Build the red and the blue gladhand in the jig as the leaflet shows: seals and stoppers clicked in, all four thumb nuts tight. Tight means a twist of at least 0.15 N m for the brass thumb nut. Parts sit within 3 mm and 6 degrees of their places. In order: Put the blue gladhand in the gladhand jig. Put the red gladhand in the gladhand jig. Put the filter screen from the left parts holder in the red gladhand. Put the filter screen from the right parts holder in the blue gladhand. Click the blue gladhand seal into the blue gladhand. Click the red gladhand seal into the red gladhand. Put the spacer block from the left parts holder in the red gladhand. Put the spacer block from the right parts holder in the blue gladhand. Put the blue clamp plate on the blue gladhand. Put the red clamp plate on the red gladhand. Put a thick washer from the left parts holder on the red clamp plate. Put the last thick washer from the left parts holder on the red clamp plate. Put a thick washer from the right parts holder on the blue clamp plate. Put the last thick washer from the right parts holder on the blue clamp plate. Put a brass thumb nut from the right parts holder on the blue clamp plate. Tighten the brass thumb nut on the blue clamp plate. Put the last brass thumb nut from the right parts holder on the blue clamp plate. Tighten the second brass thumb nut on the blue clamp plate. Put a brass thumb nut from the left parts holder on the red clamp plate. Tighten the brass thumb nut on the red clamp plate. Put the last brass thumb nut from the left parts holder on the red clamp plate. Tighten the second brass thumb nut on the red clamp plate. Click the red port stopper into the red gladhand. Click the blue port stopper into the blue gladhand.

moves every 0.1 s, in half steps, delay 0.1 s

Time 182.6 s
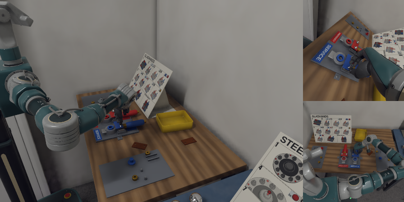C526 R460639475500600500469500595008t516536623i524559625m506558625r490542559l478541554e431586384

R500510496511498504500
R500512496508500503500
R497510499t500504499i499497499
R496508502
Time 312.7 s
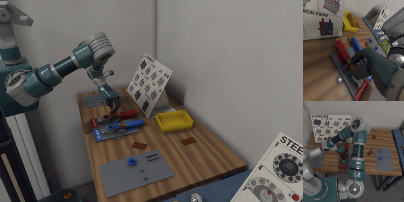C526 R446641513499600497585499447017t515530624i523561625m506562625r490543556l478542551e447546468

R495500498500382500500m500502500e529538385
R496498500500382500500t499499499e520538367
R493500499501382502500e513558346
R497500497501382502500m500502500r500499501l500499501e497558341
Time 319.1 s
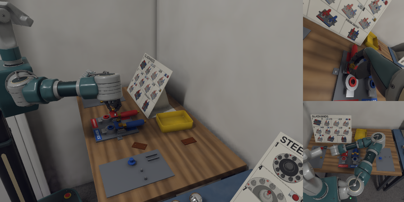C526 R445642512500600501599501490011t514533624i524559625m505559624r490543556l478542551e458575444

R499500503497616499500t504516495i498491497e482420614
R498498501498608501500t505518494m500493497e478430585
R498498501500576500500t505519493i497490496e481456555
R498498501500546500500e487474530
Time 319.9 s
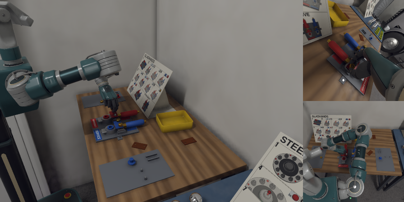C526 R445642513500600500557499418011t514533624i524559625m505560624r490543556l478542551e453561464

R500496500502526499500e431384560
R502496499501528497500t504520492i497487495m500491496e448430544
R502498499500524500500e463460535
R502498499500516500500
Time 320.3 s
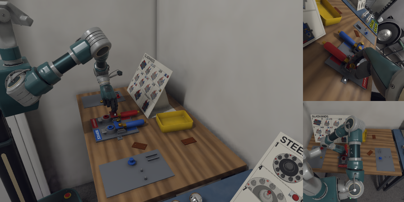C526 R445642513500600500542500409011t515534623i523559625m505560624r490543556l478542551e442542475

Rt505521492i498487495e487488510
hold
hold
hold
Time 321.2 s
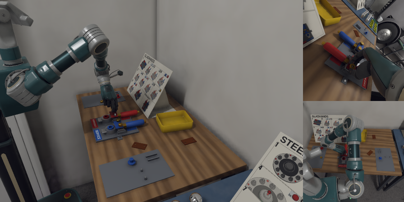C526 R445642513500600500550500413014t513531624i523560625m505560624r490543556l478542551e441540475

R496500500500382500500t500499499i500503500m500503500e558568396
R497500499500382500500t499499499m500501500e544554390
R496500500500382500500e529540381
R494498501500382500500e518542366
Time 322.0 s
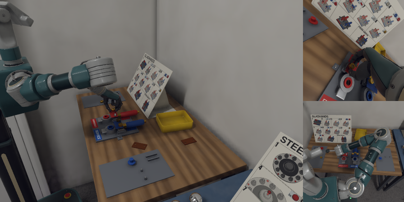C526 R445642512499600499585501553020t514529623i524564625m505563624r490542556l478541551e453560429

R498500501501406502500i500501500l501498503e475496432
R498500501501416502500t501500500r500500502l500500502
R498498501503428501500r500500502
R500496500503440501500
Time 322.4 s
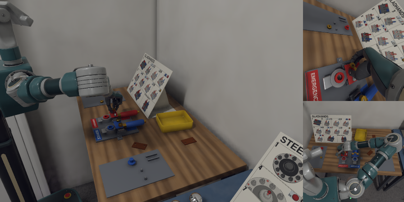C526 R445642512500600499527501596022t514529624i524566625m506565625r490541560l479539555e448559414

R500496500500446500500r500500502l500500501e498498496
R501498502500446500500e506532493
R498502501500438500500r500500502l501500502e512566488
R498500501501430502500t500499500r500499503
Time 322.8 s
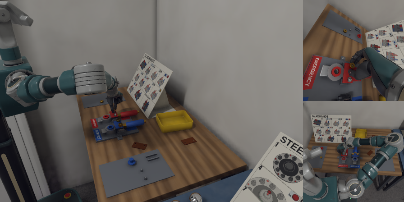C526 R446642512500600499494501600022t515529624i524565625m506565625r490541562l478539556e449560414

R496498500501426502500r500499503l501500502
R495498503500412500500
R496500502500396500500l500500501e527532563
R496500502498384501500
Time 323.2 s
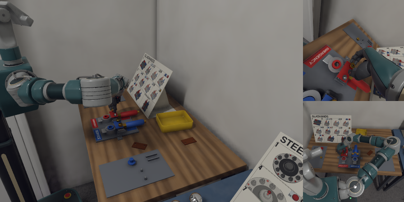C526 R446642512500600500446501584023t515528624i524566625m506565625r490540565l479539559e452570417

R497500503498382501500e526514600
R496500502498382501500
R496500502498382501500e514504606
R496500502498382501500m500501500
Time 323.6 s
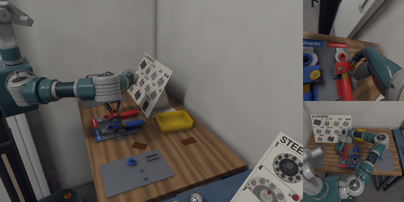C526 R446642512500600500402500520023t515528624i524566625m506565625r490540565l479539559e457574435

R497498503499382498500r500500501l500500501e501494597
R497500503499382498500
R497498503498382496500e492486579
R498500501497414497500
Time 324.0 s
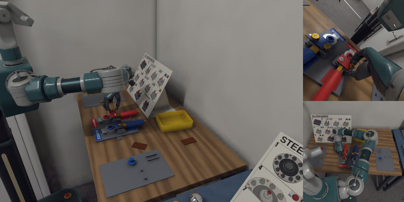C526 R445642513499600501424500435023t515528624i524566625m506566625r490540566l479539560e457574457

R498498501497458497500
hold
R500500500499498498500
hold
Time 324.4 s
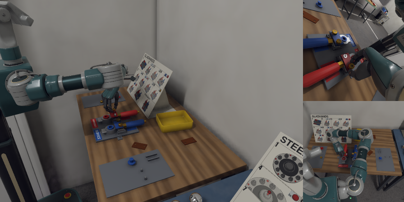C526 R445642513499600500445499416023t515528624i524566625m506566625r490540566l479539560e456573460

hold
R496498502501502497500t500503500i500497500m500496500
R497498499501504497500t500504500i500496500m500495500
R497498499500506500500i500495500m500495500
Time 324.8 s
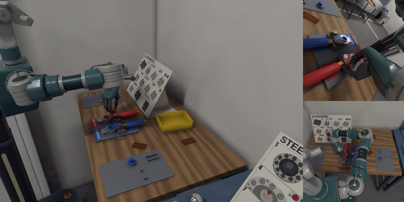C526 R445642513500600500445500416020t515529624i524564625m506564625r490540566l479539560e456573460

R498500501500506500500t500503500i500496500m500497500
R498500501500510500500t501505499i499498499m500498499
R498500501500522500500t502517494i498492497m500492496r500500497l500501498
R497500499500556500500t504528488i498486494m499487493l501500497e504502470
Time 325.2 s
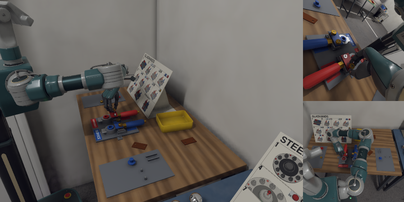C526 R446642513500600500440500420015t515532624i524561625m506561625r490540566l479539560e457573459

R499500498502592499500t504526489r500500497l501501497
R498500496502612499500t503522492i498488496m500489496r500500497l501501497e505504421
R498500496502616499500t504524490i497486495m500488495r500500497
R497500495500618500500t505528488i497485495m500487494r500500497l500500498e497502402
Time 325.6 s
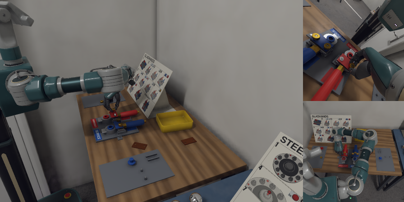C526 R446642513500600500408500460011t514534623i524560625m505559624r490540563l479540556e458574450

R498500496500618500500t506527489i497486495r500500497l500500498
R498500496502618499500t506525490i497487496m500488495l500500498e483494391
R498500496502616499500t506522491i498488495m499489495r500501497l500501498
R498500496502614499500t504519493i498489496m499491496l500501498
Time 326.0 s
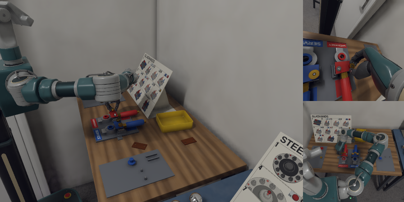C526 R446642512500600499408500538011t514534624i523561625m506559625r490540559l479540554e456574430

R498500496502612499500t504516495i499491497m499492497e470476421
R497500497501596497500t504515495i498490497r499501499l500501499
R497500497501578497500t503514495l500501499e479454468
R497500499499566498500r500501499
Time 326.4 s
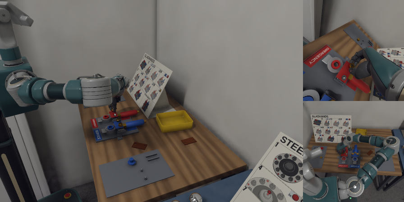C526 R446642512500600500464500593012t515534624i524562625m505560625r490541557l478542551e450567414

R496500500499562498500e489468490
R496500500501562497500t503517494i498488496m500491496r500501499e493498485
R494500501502562499500t503519493i498488495e499530483
R494500501500564500500e504542485
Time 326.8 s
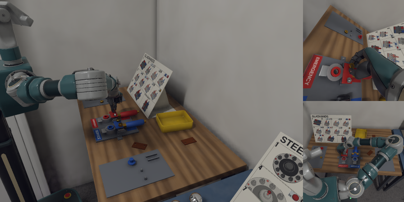C526 R446642512500600499501501600012t515534623i524561625m505559625r490542556l478542551e449563412

R494500501500570500500
R495500503501578497500t504521492i497487495m500491495
R495500504501588497500t504523491i497486495m500490495
R495500504501600497500m500490495e531502576
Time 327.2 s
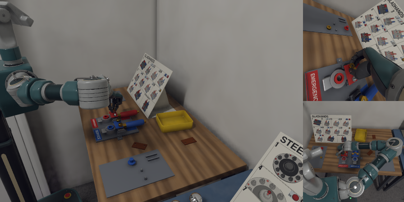C526 R446642512500600500547500588011t514534623i524561625m505558625r490543556l478542551e450570413

R495500504500610500500t504525490
R496498506500614500500t504524490e528496623
R497500503499616498500
R497498503499616498500t505523491i498488496m500491496e510508627
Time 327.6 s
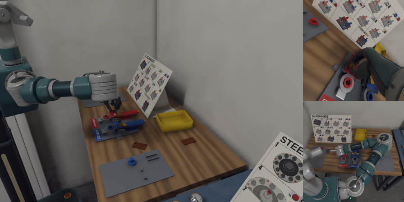C526 R445642512499600501594501535011t513533623i523560625m506558624r490543556l478542551e456570431

R497500503497618499500t505522492e502490618
R498500505497618499500t505521492m500492496e489454611
R497498503497614499500t505520493i498489496e477434599
R499498503499586498500t505518494i499490497m500493497e478448567
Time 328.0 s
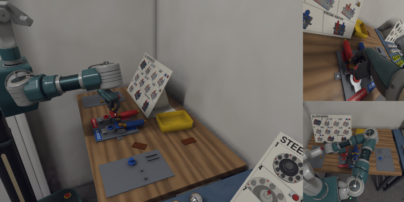C526 R445642512500600501590501457011t513533624i523560625m506558624r490543556l478542551e456568454

R499498503500554500500e484468538
R499498503500534500500t506517494i498491497m500493497
R499498503498528501500t506516495e494490516
R494502505497524503500i498492497m500494498e470440540
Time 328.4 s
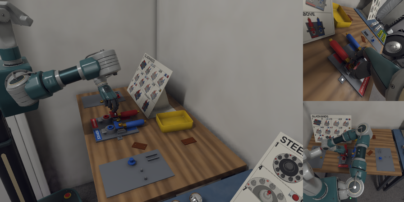C526 R445642513500600500563500422012t513533624i524560625m506559625r490543556l478542551e453560464

R499500503498526501500i499491497e436382562
R501496502499530498500t505517494i499490496m499493497e432390562
R503498501501530497500t505519493i498489496m499492496e443428548
R504498500503524501500e460458534
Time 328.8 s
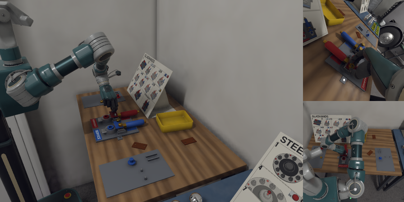C526 R445642513500600499547499412012t514533624i524561625m506559625r490543556l478542551e444544474

Rt505521492i498488495m500492496
R503498501500504500500t506523491m500491496
Ri498488495
hold
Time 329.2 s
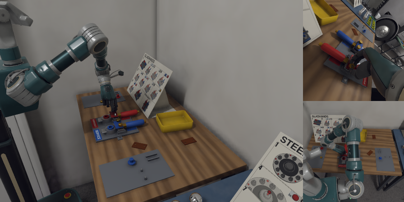C526 R445642513500600500538500407011t513533624i524560625m506559624r490543556l478542551e439539478

R498500501
hold
hold
hold
R498500501
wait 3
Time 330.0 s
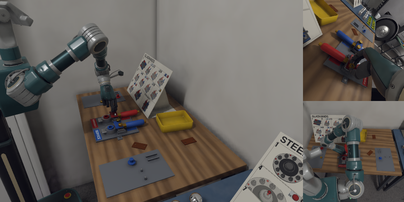C526 R445642513500600500538500407011t514533623i524560625m506559624r490543556l478542551e439539478

hold
R500498500500496500500t503512496i499494498m500495498
R503496501498486501500t499500500i500499500m500499500e512510488
R503498501498448501500t500499500i500501500m500501500e530524464
R500500500498410501500t500499500i500502500m500502500e547540439
R496500500499386503500t501499500i500503500m500502500e557556414
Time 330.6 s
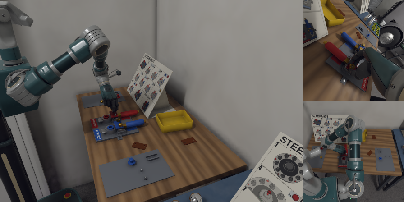C526 R445642513500600500558500418015t513531624i524561625m506560625r490543556l478542551e441540475

R496500500498382501500t500499500i500503500m500503500e559568398
R498498501500382500500i500501500
R496500500500382500500t500500499e526538384
R494498501500382500500e518544366
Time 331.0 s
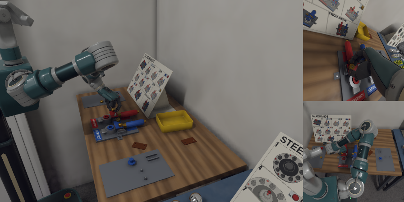C526 R446642513499600500599501485020t514529624i524564625m506563625r490543556l478542551e451551456

R495500498500382500500r500500501e510566346
R498500496500382500500t501499500i500501500m500502500r500497503l500499501e493558342
R498500496500384500500t501499501r500498506l501498505
R497500499500394500500i500501500r500499504l500498504
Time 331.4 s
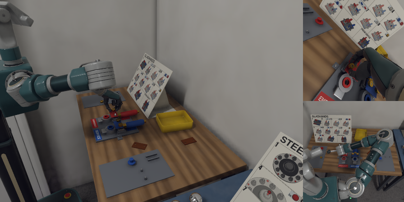C526 R446642512500600499579501561021t514529623i524564625m506564625r490541558l478541552e453561429

R498500501500406500500r500500503
R500498500501416502500r500500502l500500502e479476464
R500498500501428502500
R500498500501438502500r500500502
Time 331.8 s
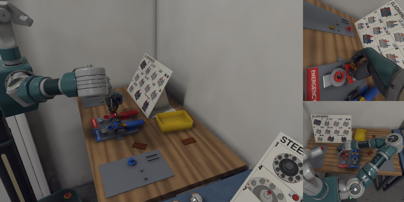C526 R445642512500600499528501596023t515528624i524566625m506565625r490540562l478540556e449561415

R500500500500444500500i500499500l501500501e499508494
R501498502500444500500e507544486
R498500501500436500500e512570483
R498500501501430502500
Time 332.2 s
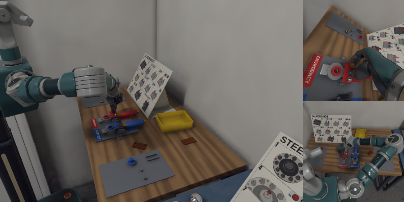C526 R446642512500600499488501599022t515528624i524565625m506565625r490540564l479540557e449561414

R498500501501424502500
R496498502498412501500
R496498502498394501500i499499500e527530564
R496500502500384500500
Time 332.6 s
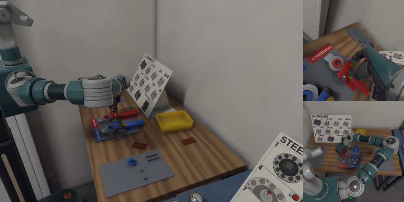C526 R446642512500600499437501578023t515528624i524565625m506565625r490540564l479540557e452571417

R497500503501382502500m501500500e526514598
R496500502498382501500
R497498503498382501500r500500501l500499501e514502610
R495500503497382499500
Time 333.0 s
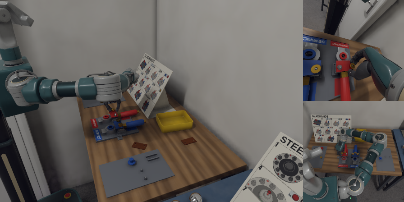C526 R446642512500600500400500508022t515528624i523565625m507565625r490540564l479540557e457574435

R496500502497382499500i500501500r500500502l500500502e500494595
R496500502499382498500
R497498503499384498500l500500501e491484577
R496498502497418497500
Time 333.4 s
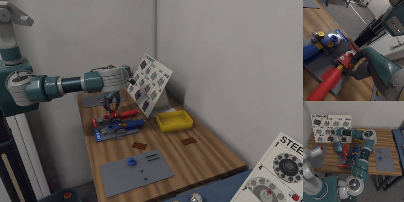C526 R445642513499600501425500434023t515528624i523566625m507565625r490540566l479540559e457574453

R498498501498460496500
hold
hold
hold
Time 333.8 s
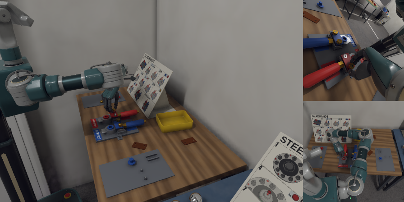C526 R445642513499600500446500416023t515528624i523566625m507565625r490540566l478539559e456572460

R496500502499504498500t500504500i500496500m500496500
hold
R498500501500506500500t500504500i500496500m500496500
R498498501500506500500t501505499
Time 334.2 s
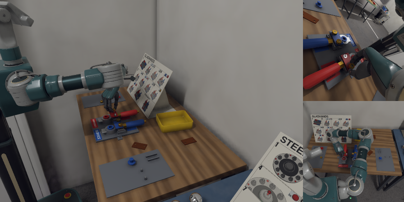C526 R445642513500600500445500417017t515531624i523563625m507562625r490540566l478539559e456572460

R498498501500512500500t502517494i499492497m499493496r500500498l501500498
R498500501500522500500t504528488i498487494m499487493r500500497
R499500498500556500500t504530486i498485494m499485493l501500497
R498498496502590499500i498485495r500500497e507510444
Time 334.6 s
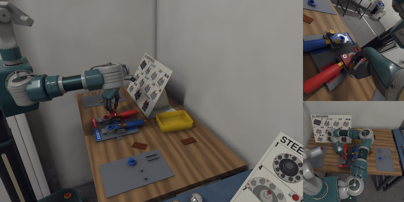C526 R446642513500600500435500424012t515534623i523561624m506561624r490540564l479539558e457573459

R500498496502612499500r500500497l500500498
R500500496501616497500m499485493r500500497l500500498e502502413
R498500496500618500500t505527488i497487495r500500497l500501498
R498500496502618499500t506525489i497488495m499486493l500501498e490496397
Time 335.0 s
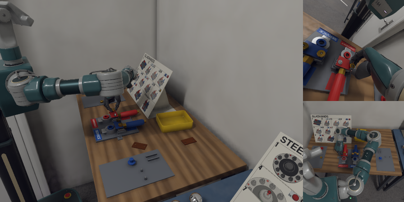C526 R446642512500600500401500489011t513535623i524560625m506562625r490540560l479539555e458575445

R498500496502618499500t506523490i497489496m499487494r500501497l500501498
R498500496501616497500t506522491i498490496l500501498e476488396
R497500499501614497500l500501498
R497500499501610497500t506521492i498489496m500488495r499501499e471472423
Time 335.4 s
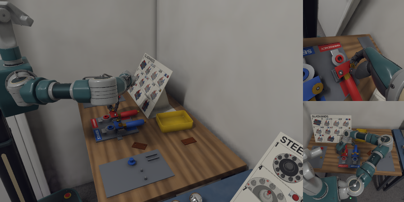C526 R446642512500600499423500564011t513535623i524561625m505561625r490541557l478541552e455573425

R497498499502596499500i498488496l500501499
R497498499502578499500e479456468
R497500499501566497500t504521491i497487495r500502499
R496500500499562498500e488468488
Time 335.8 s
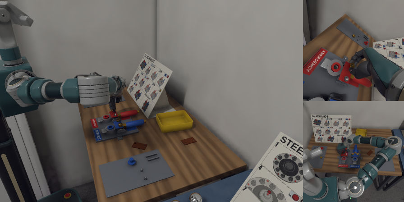C526 R446642512499600500474500597011t515535623i524562625m506561624r490542557l478542551e450567414

R494500501499562498500e494498487
R494500501500564500500e500530485
R495500503502564499500t504524490i498485494m500488494e504542489
R496500502502570499500
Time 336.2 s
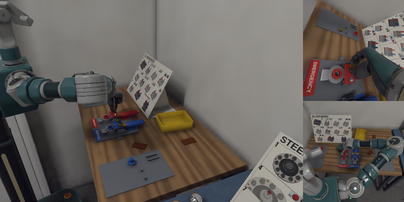C526 R446642512500600499517501599011t515535623i523561625m505560624r490543556l478542551e449565411

R495500503500578500500
R495498504500588500500
R495500504502600499500i497486495e528504580
R496500506501610497500
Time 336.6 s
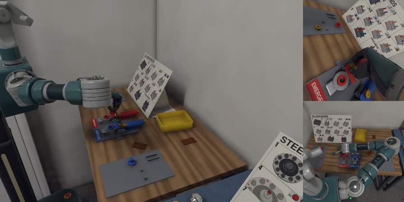C526 R445642512499600500566501575011t515535623i524561625m505560624r490543556l478542551e451570415

R498500505499616498500e530500627
R498500505500616500500
R500498504500616500500t504524490i498487495m500490495e510508621
R497500503500616500500e500488615
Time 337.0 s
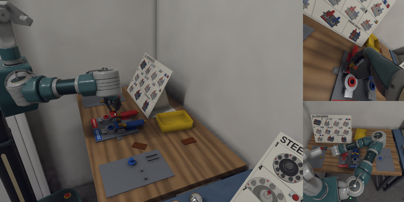C526 R445642512500600501600500506011t514535623i524560625m505560624r490543556l478542551e457571438

R499500503497618499500t504523491i498488496e488450611
R499498503497614499500t504522492e480436595
R499498503500586500500i497489496m501490496e481454564
R498498501500554500500t505521492e487474534
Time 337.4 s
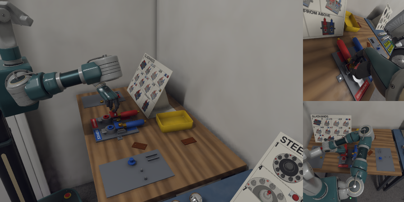C526 R445642513500600500576500435011t513535623i524560625m505560624r490543556l478542551e455565459

R500498500500532500500t506520493e491480519
R498498501500526500500t506519493i498490496m500491496
R495502503499524503500e486470522
R495502503499524503500t506518493e446398556
